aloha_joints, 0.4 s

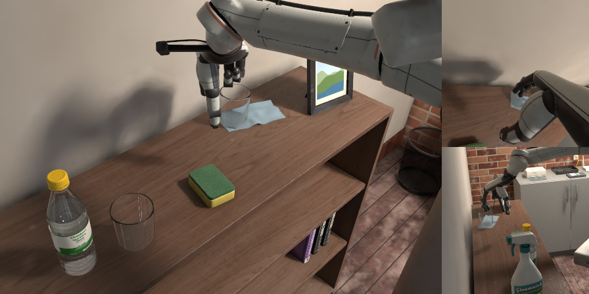R joints -51 5 92 -51 69 35, 504 402 1092, 3 -5 -100, 99 13 3, 102, tips 22 4 177, 34 128 178, 9 128 178, -14 58 93, -30 55 84. Torso joints 423. Camera -340 378 1631, 79 0 -62, 3 -100 3
[-0.886, 0.091, 1.603, -0.894, 1.206, 0.604, 0.75, 0.022, 0.004, 0.177, 0.034, 0.128, 0.178, 0.009, 0.128, 0.178, -0.014, 0.058, 0.093, -0.030, 0.055, 0.084, 0.423]

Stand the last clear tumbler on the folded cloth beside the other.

[-1.091, 0.039, 1.655, -0.966, 1.303, 0.634, 0.75, 0.022, 0.004, 0.177, 0.034, 0.128, 0.178, 0.009, 0.127, 0.178, -0.014, 0.058, 0.093, -0.030, 0.056, 0.084, 0.423]
